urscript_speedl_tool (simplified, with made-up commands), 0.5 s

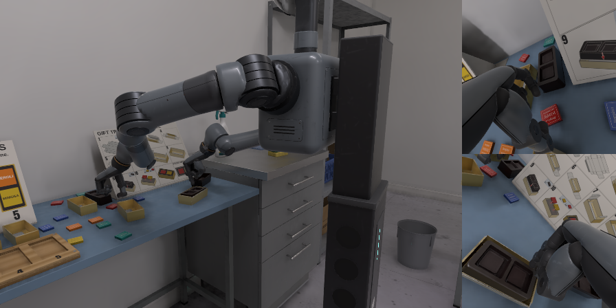R -158 367 1203, 0 100 0, -89 0 45, 0, tips 24 44 81, 23 47 124, 6 44 75, -13 40 67. L -447 388 1085, 0 100 -1, 97 0 -22, 27, tips 17 -16 108, 27 -76 109, 6 -44 75, -13 -40 67. Base. Camera 1229, 0 21 98, 100 2 0

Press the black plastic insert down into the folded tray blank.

right: speedl(in_tool([0.156, -0.018, 0.009, 0.00, 0.01, 0.00]), a=5)
right: rq_move(255)
right: set_thumb([0.000, 0.000, 0.000])
right: set_index([0.000, 0.000, 0.000])
right: set_middle([0.000, 0.000, 0.000])
right: set_ring([0.000, 0.000, 0.000])
left: speedl(in_tool([0.000, 0.000, 0.000, 0.00, 0.00, 0.00]), a=5)
left: rq_move(182)
left: set_thumb([0.000, 0.000, 0.000])
left: set_index([0.000, 0.000, 0.000])
left: set_middle([0.000, 0.000, 0.000])
left: set_ring([0.000, 0.000, 0.000])
set_base([0.000, 0.000, 0.000])
